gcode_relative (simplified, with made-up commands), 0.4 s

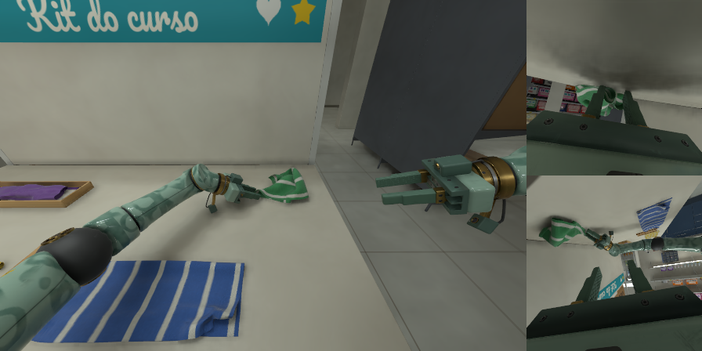R 529 -244 1001, 29 88 -37, -95 31 -1, 47. L 763 32 815, 36 -77 -53, 91 42 0, 32. Base. Head 0 32. Camera 244 0 1210, 85 0 -52, 0 -100 0

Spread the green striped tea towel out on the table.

T2 G91 G1 X0.5 Y-0.2 Z-0.8 A0.0 B0.0 C0.0 S15.3
